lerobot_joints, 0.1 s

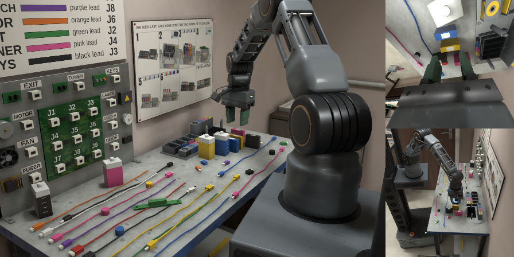R joints 52 38 89 0 52 51, 374 -403 950, 0 0 -100, 97 -23 0, 40. Torso joints 530. Base. Camera 4 690 1301, 42 -85 -32, -90 -44 0
{"j1.pos": 52.0, "j2.pos": 38.5, "j3.pos": 89.5, "j4.pos": -0.1, "j5.pos": 51.9, "j6.pos": 51.3, "grip.pos": 43, "t1.pos": 530.0, "forward.pos": 0.0, "left.pos": 0.0, "turn_left.pos": 0.0}

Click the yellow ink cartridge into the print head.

{"j1.pos": 52.0, "j2.pos": 38.6, "j3.pos": 89.5, "j4.pos": -0.1, "j5.pos": 51.7, "j6.pos": 51.3, "grip.pos": 60, "t1.pos": 530.0, "forward.pos": 0.0, "left.pos": 0.0, "turn_left.pos": 0.0}
